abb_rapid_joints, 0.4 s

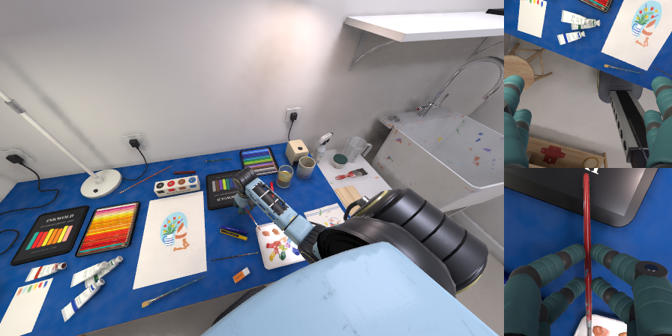R joints 5 8 -9 93 9 -95 100, 435 -226 40, 4 0 -100, -2 -100 0, 3, tips 19 -10 131, 19 9 131, -19 10 131, -19 -10 131. L joints 120 57 -90 86 105 -116 123, 466 328 524, 0 0 -100, 0 -100 0, 112, tips 19 66 131, 19 -66 131, -19 -66 131, -19 66 131. Torso joints 773. Base. Head -34 49. Camera 118 -43 730, 54 -37 -75, -56 -83 0
T_ROB_R: MoveAbsJ [5.1,8.1,-8.7,92.9,8.6,-94.5,100.4], vmax, fine, tool0;
T_ROB_R: g_MoveTo 2.9;
T_ROB_R: Set_thumb [18.6,-9.7,131.0];
T_ROB_R: Set_index [18.6,9.4,131.4];
T_ROB_R: Set_middle [-18.6,10.2,130.8];
T_ROB_R: Set_ring [-18.6,-9.8,131.1];
T_ROB_L: MoveAbsJ [119.6,57.0,-89.7,86.1,105.5,-115.8,122.7], vmax, fine, tool0;
T_ROB_L: g_MoveTo 111.7;
T_ROB_L: Set_thumb [18.6,66.0,131.1];
T_ROB_L: Set_index [18.6,-66.1,131.0];
T_ROB_L: Set_middle [-18.6,-66.1,131.0];
T_ROB_L: Set_ring [-18.6,66.1,131.1];
Set_torso [773.0];
Set_base [0.0,0.0,0.0];
Set_head [-34.3,48.8];

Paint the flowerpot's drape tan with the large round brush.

T_ROB_R: MoveAbsJ [4.0,8.4,-8.5,94.9,8.4,-94.0,100.5], vmax, fine, tool0;
T_ROB_R: g_MoveTo 0.2;
T_ROB_R: Set_thumb [18.6,-6.3,129.5];
T_ROB_R: Set_index [18.6,3.3,129.2];
T_ROB_R: Set_middle [-18.6,5.6,129.5];
T_ROB_R: Set_ring [-18.6,-5.2,129.6];
Set_base [0.1,0.1,0.0];
